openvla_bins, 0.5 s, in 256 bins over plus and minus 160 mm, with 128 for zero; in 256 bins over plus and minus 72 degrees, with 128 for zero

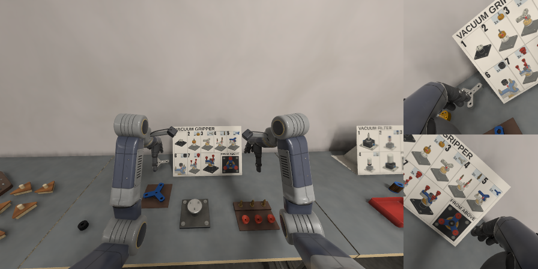R 212 104 565, 0 87 48, -10 -48 87, 96, tips 15 -12 123, 21 106 124, 4 106 125, -13 107 122, -28 104 102. L -185 102 567, 0 87 48, 10 48 -87, 96, tips 15 12 123, 21 -106 124, 4 -106 125, -13 -107 122, -28 -104 102. Base. Head -5 29. Camera 623, 0 -87 -49

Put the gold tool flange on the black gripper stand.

128 128 128 128 128 128 255 128 128 128 128 128 128 128 128 128 128 128 128 128 128 128 128 128 128 128 128 128 255 128 128 128 128 128 128 128 128 128 128 128 128 128 128 128 191 160 121 128 128
